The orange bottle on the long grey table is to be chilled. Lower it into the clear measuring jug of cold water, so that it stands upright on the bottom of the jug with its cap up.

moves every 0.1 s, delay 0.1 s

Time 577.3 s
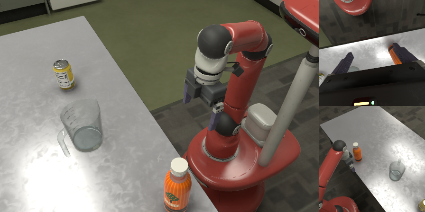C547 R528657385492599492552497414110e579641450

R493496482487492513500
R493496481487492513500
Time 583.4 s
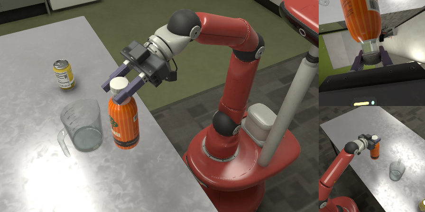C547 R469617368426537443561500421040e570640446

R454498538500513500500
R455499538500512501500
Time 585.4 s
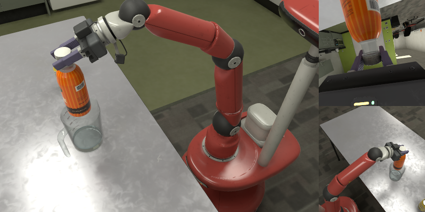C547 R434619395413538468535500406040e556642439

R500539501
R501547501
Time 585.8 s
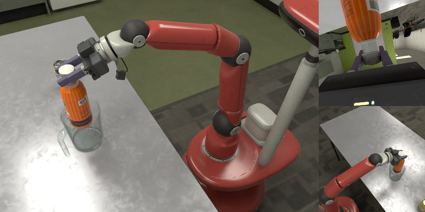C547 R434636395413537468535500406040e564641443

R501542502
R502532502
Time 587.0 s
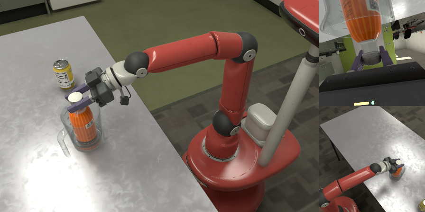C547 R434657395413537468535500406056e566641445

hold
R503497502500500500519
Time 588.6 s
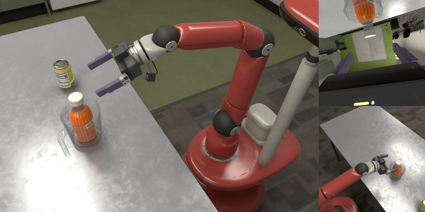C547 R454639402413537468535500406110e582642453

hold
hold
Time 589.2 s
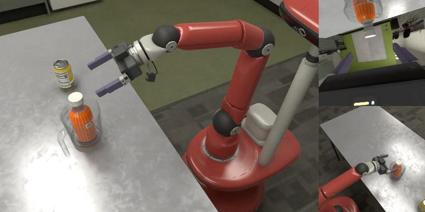C547 R454639402413537468535500406110e582642453

hold
hold
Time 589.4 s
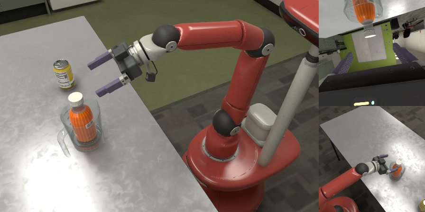C547 R454639402413537468535500406110e582642453

hold
hold
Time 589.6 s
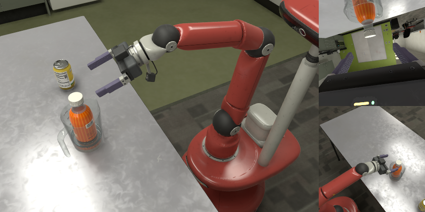C547 R454639402413537468535500406110e582642453

done
